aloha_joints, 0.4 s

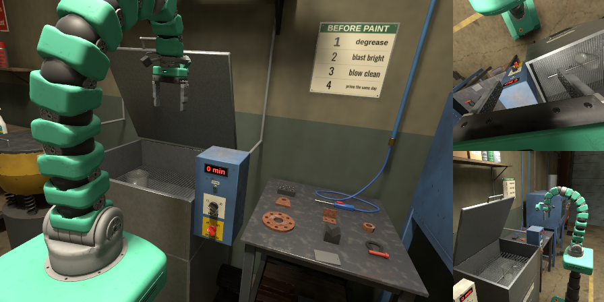R joints -11 -2 9 20 -17 36 18, 369 -27 535, 0 1 -100, 18 98 1, 107. Torso joints 430. Camera -340 -480 653, 90 30 -31, 34 -94 7
[-0.195, -0.032, 0.150, 0.342, -0.303, 0.621, 0.316, 0.97, 0.430]

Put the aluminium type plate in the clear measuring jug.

[-0.017, -0.017, 0.208, 0.335, -0.429, 0.611, 0.292, 0.94, 0.430]
